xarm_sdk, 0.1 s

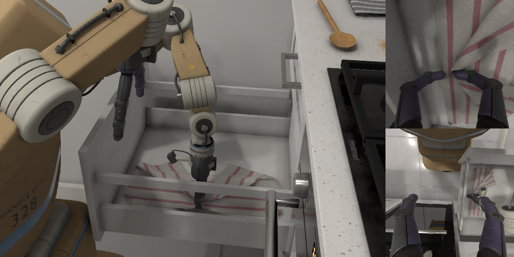R 327 44 834, -12 0 -99, 0 100 0, 126, tips 0 -74 146, 0 74 147. L 432 233 453, 0 -11 -99, 0 99 -11, 17, tips 0 17 130, 0 -16 130. Camera 543 -623 1245, -13 83 -55, 99 15 0
right.set_servo_cartesian([327.0, 43.7, 833.9, -180.0, -6.8, -180.0])
right.set_gripper_position(850)
right.move_thumb(0.0, -74.4, 146.1)
right.move_index(0.0, 73.6, 146.7)
left.set_servo_cartesian([432.5, 232.9, 453.3, -173.5, 0.1, 179.9])
left.set_gripper_position(112)
left.move_thumb(0.0, 17.0, 129.9)
left.move_index(0.0, -16.2, 130.5)

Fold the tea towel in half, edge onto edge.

right.set_servo_cartesian([327.0, 43.8, 833.9, -180.0, -6.8, -180.0])
left.set_servo_cartesian([431.3, 233.1, 459.6, -173.6, 0.1, 179.9])
left.set_gripper_position(114)
left.move_thumb(0.0, 16.7, 130.0)
left.move_index(0.0, -16.4, 130.6)
